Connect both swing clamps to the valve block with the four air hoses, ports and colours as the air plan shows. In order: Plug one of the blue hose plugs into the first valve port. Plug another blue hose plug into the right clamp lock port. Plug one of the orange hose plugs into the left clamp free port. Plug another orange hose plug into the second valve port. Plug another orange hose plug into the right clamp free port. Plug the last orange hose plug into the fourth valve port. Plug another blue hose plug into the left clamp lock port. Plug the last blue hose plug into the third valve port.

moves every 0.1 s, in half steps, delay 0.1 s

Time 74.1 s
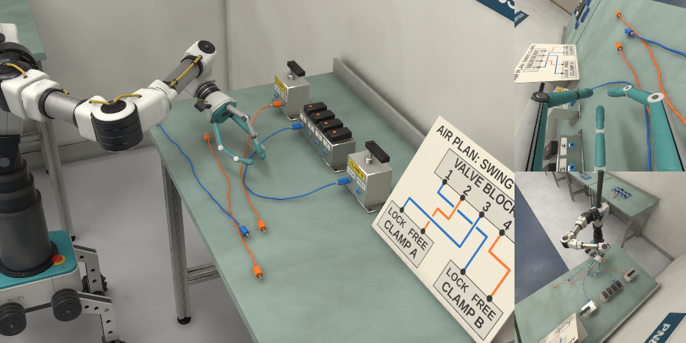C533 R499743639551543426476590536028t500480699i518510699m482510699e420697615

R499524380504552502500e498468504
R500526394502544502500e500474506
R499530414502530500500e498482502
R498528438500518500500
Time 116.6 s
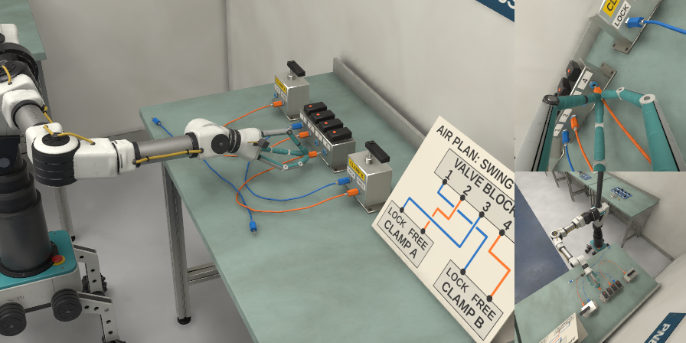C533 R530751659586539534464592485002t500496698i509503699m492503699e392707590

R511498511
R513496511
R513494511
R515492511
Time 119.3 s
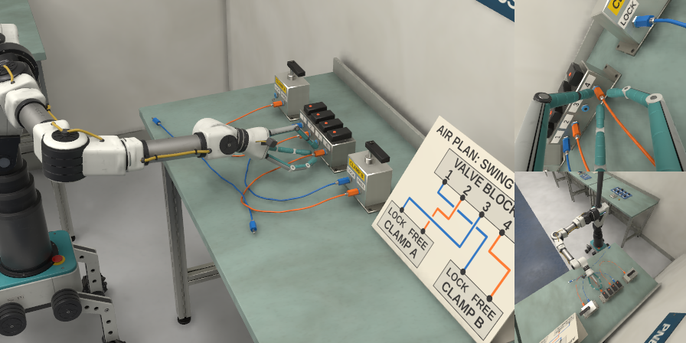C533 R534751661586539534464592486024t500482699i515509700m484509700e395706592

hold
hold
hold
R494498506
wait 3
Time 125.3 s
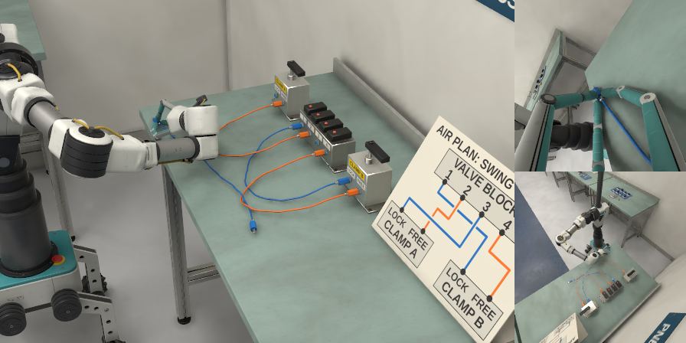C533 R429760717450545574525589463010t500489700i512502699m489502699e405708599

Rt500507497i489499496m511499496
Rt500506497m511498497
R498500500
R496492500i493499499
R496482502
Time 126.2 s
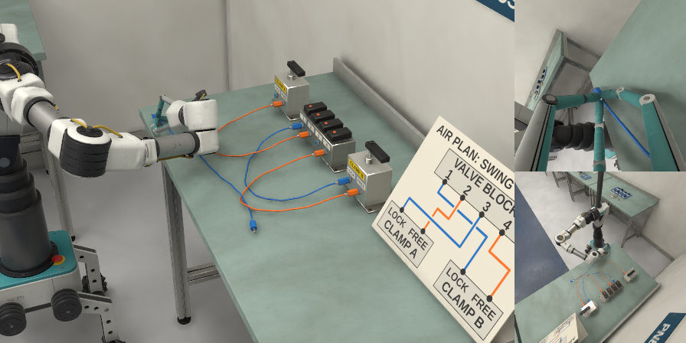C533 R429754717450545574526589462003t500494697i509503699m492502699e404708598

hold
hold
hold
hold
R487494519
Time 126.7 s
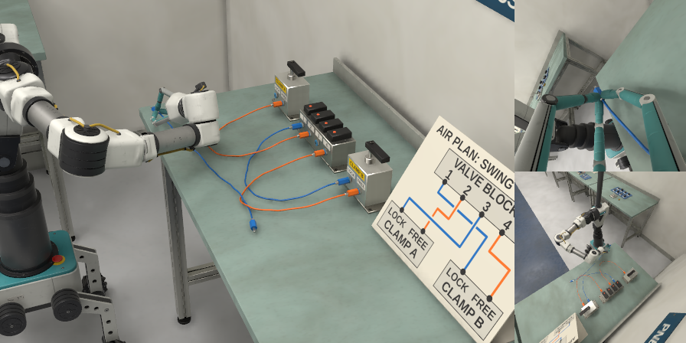C533 R429750717450545574526589462003t500494697i509503699m492502699e404707598

R478490537500502500500
R470486568500506500500
R469484588500510500500
R472484604500516500500e532490526
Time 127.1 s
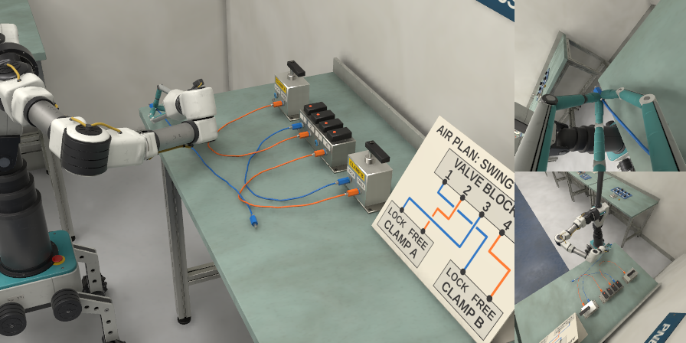C533 R426749724451545575525589462003t500494697i509503699m492502699e407707600

R477484610500518500500
R481484611500522498500
R483486613500522498500
R485488613500522498500
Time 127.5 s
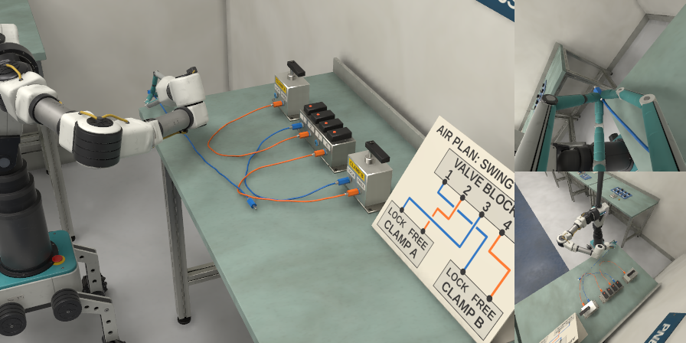C533 R423747742459546579521589459003t500494697i509503699m492502699e413705606

R483488613500520500500e549486553
R482490605502516500500e547484555
R480492593502512500500
R480494573
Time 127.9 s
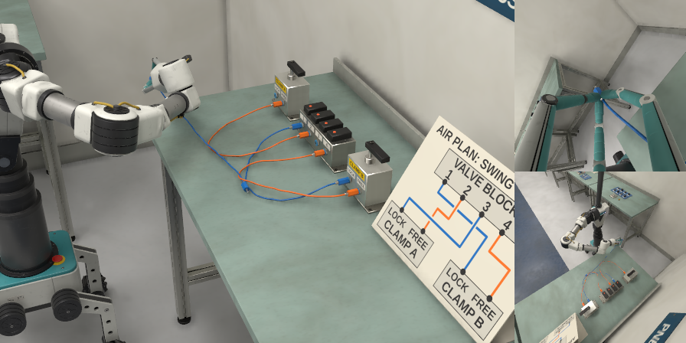C533 R421745761467546583517589457003t500494697i509503699m492502699e422702616

R481496555500504500500
R488498535
hold
hold
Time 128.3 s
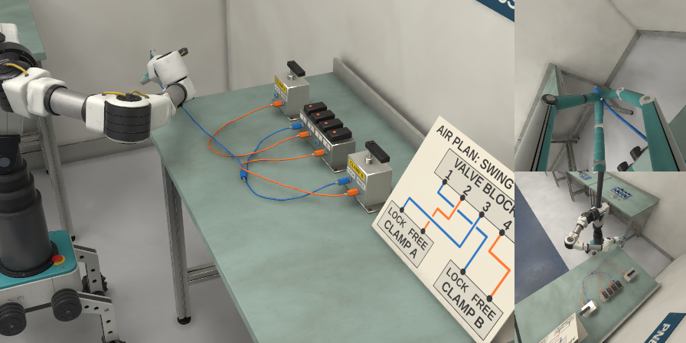C533 R418745770469546584516589457003t500494697i509503699m492503699e426700622

hold
hold
hold
hold
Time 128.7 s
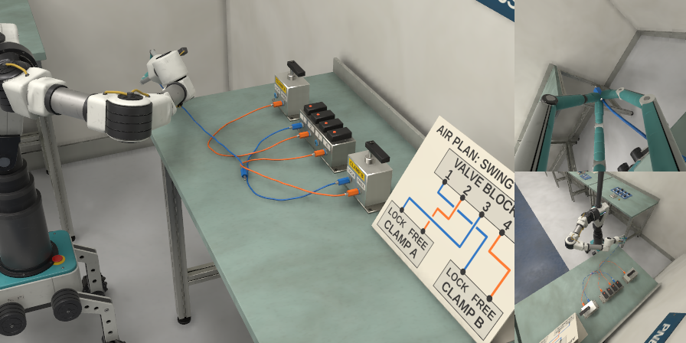C533 R418745770469545584515589457003t500494697i509503699m492502699e426701622

hold
hold
hold
R490492503
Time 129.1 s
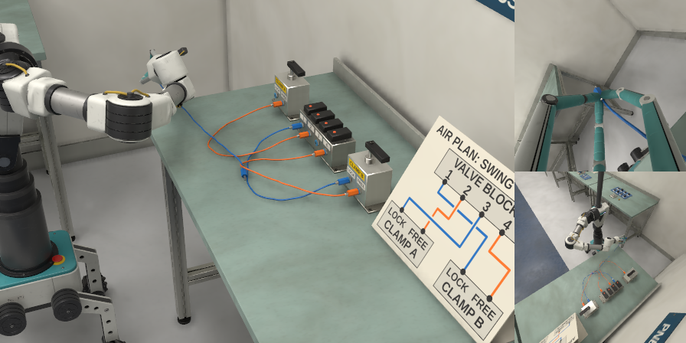C533 R418745770469545584515589457003t500494697i509503699m492502699e426701622

R480484503
R468474506502494500500
R460470506504490502500
R456466509508482504500
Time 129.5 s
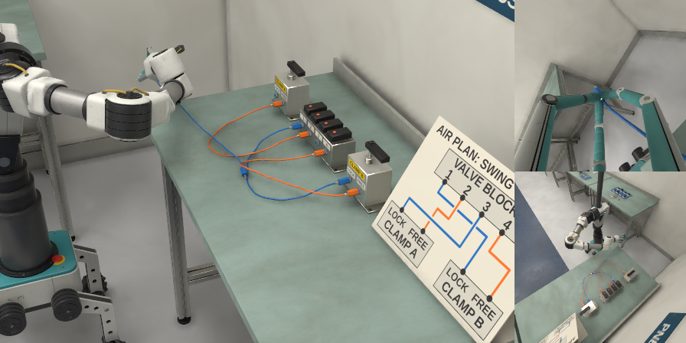C533 R414742770467545583516589458003t500494697i509503699m492503699e426700622

R454466509510478503500
R454464509512476505500
R454464509510478505500
R456468509508482506500
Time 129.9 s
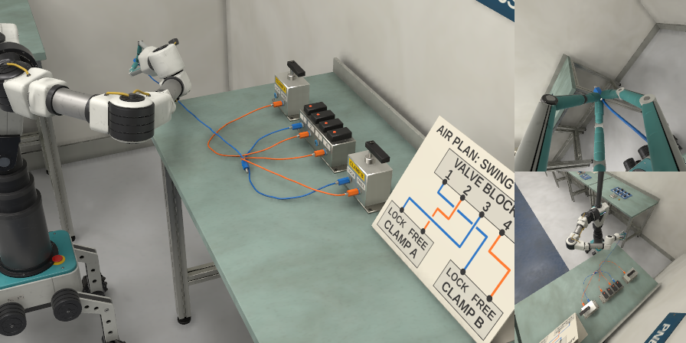C533 R406736771456539581518592466003t500494697i509503699m492503699e427703624

R460470508506488504500
R466476508504492502500
R472480506e500492500
hold
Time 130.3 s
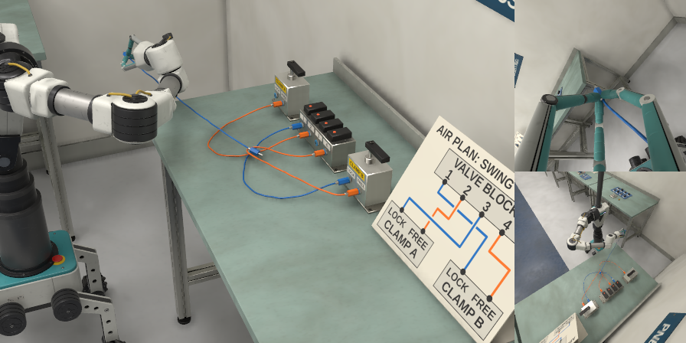C533 R401732772451536579519593469003t500494697i509503699m492503699e428703626

hold
R494498502
hold
hold
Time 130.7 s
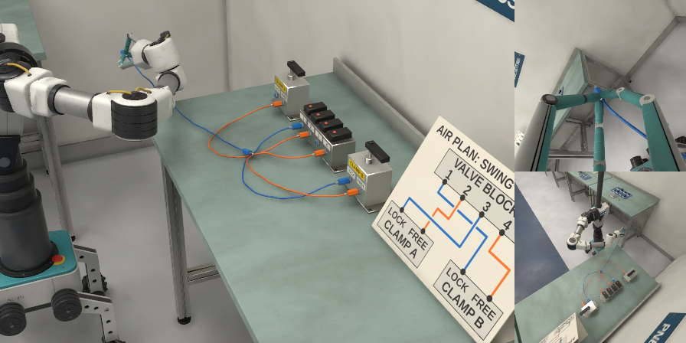C533 R400731772450536579519593470003t500494697i509503699m492503699e428702626

hold
hold
hold
hold
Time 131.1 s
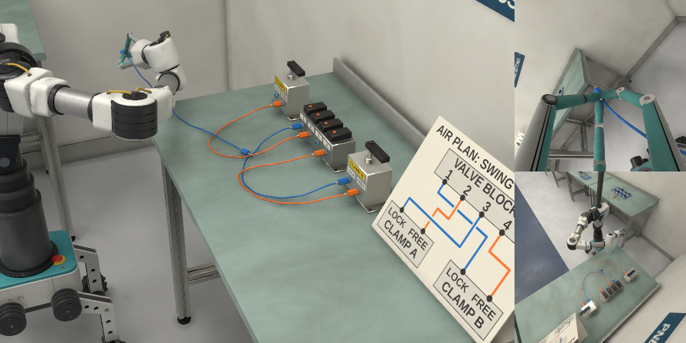C533 R400731772450536579519593470003t500494697i509503699m492503699e428702626

hold
R506488498488506493500
R517480491477512487500
R541478479467530482500
R564490466465546484500
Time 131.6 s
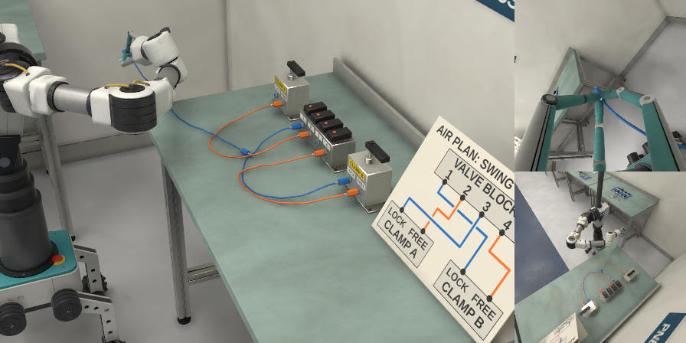C533 R403730771458546578522589459003t500494697i509503699m492503699e427693625

R585500455467562488500
R595508450473568492500
R601514448482572495500e445446457
R601518450488572499500e456468461
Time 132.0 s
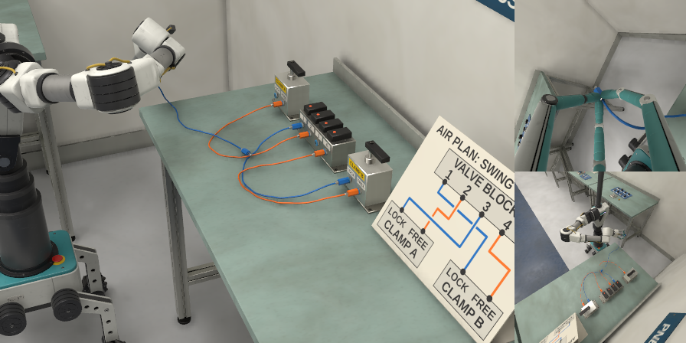C533 R420732763490560579508580440003t500494697i509503699m492502699e418678618

R605522448492572500500e466488466
R607524449496572500500e475490477
R607526451500574498500e487504485
R609528453502574498500e498508492
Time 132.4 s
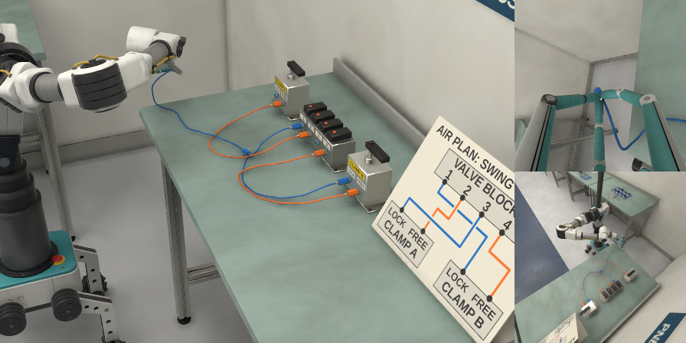C533 R441737754522562575483578441003t500494697i509503699m492502699e413676613

R609528453506574496500
R611528455508572494500
R612530457509572489500
R614530461509572487500
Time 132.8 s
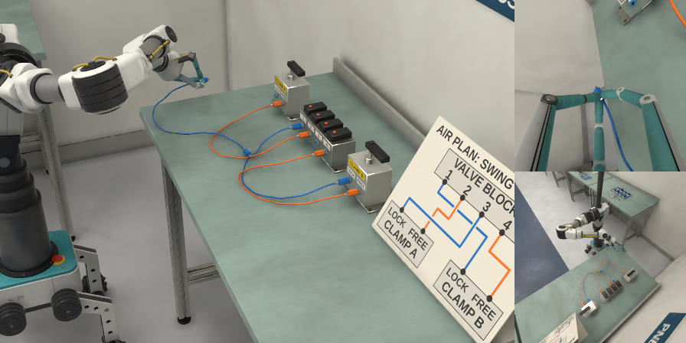C533 R462742746552558563463581455003t500494697i509503699m492502699e415677615

R616532465511570483500e551518555
R618532469513568481500e558526565
R615534475513558477500e558530569
R605534484511546477500e552538567
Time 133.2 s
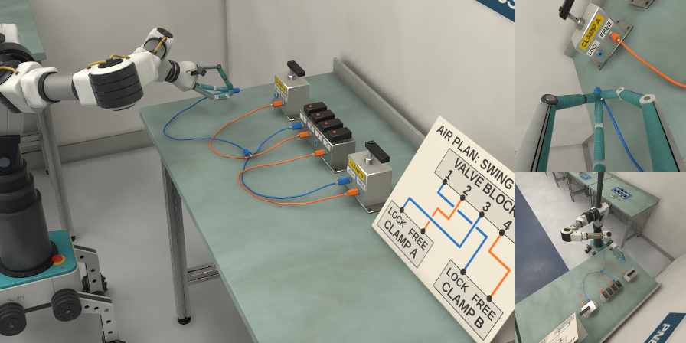C533 R484747739577548542458588477003t500494697i509503699m492502699e424681625

R590530495507530482500e541534552
R570526504505518486500e530532540
R542514505502508492500
hold
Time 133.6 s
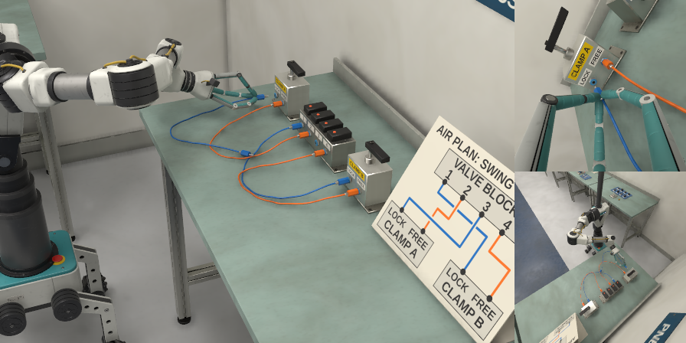C533 R498751738586539533463592486003t500494697i509503699m492502699e429685633

R502502502
hold
hold
hold
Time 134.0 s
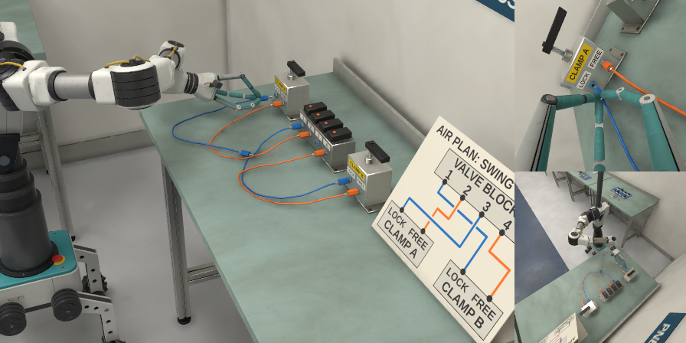C533 R499751738586539532464592486003t500494697i509503699m492502699e430685633

hold
R500498502502498496500
R504496504502496494500
R508496504502496494500
R510496505
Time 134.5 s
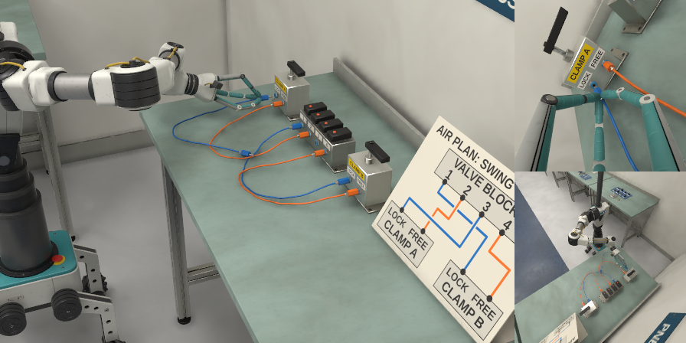C533 R499751738586537534466593486003t500494697i509503699m492502699e430686633

R512496507
R514496507
R514496507
R516494507
